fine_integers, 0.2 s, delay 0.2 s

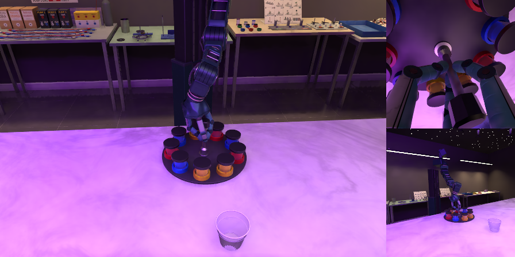R 414 -444 85, 27 11 -96, 87 39 29, 9, tips 0 -13 152, 11 6 152, -11 6 152. Base. Camera 1013 -1057 671, -62 57 -54, 68 73 0
41442,-44365,8498,16061,24745,3650,858,0,-1255,15239,1074,620,15239,-1110,641,15201,0,0,0

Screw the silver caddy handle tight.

41520,-44175,8475,25023,14070,2162,0,0,221,14459,-832,-483,14038,679,-353,14013,-18,0,2
